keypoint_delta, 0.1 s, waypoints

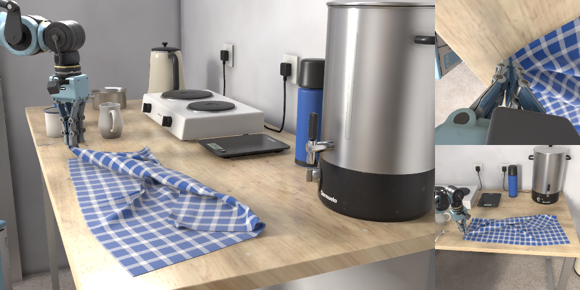R -369 330 1285, 1 100 1, 91 0 -40, 2. Camera 1273, 0 26 96, 100 0 0

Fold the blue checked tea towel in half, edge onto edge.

R496512497504501497495501500
